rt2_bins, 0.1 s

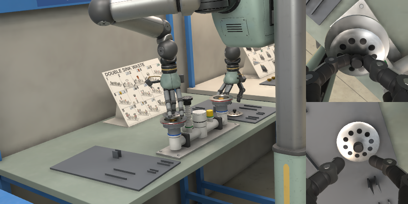R 376 -381 84, 0 0 -100, 36 93 0, 32, tips 0 -26 145, 23 98 133, 0 24 146, -23 103 129. L 335 142 183, 0 0 -100, 73 -68 0, 12, tips 0 16 144, 23 -88 141, 0 -14 145, -23 -77 145. Base. Camera -707 1397 641, 65 -72 -25, -75 -65 -9

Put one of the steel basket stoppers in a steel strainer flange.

0 128 129 125 128 128 128 189 128 128 128 128 128 128 128 128 128 128 128 128 128 128 127 128 128 128 255 128 128 128 128 128 128 128 128 128 128 128 128 128 128 128
